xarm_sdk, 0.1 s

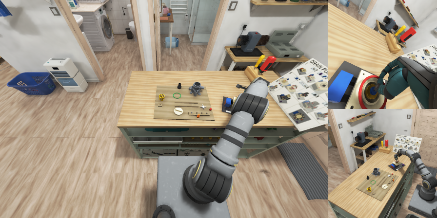R 555 -384 101, 3 2 -100, 75 -66 1, 0, tips 15 31 90, 16 44 92, 5 38 53. Base. Head 0 53. Camera 14 158 678, 60 0 -80, 0 -100 0
arm.set_servo_cartesian([555.4, -384.2, 100.9, 179.5, -2.0, 48.3])
arm.set_gripper_position(0)
arm.move_thumb(15.0, 30.8, 90.4)
arm.move_index(16.4, 44.0, 91.8)
arm.move_middle(5.2, 37.7, 53.0)
base.move(0.0, 0.0, 0.0)
head.move(-0.1, 52.9)

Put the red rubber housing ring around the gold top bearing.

arm.set_servo_cartesian([556.4, -401.5, 80.4, 179.1, -2.3, 48.4])
arm.set_gripper_position(3)
arm.move_thumb(15.7, 35.0, 88.3)
arm.move_index(16.9, 39.7, 89.5)
arm.move_middle(5.2, 37.7, 52.9)
head.move(0.1, 52.9)
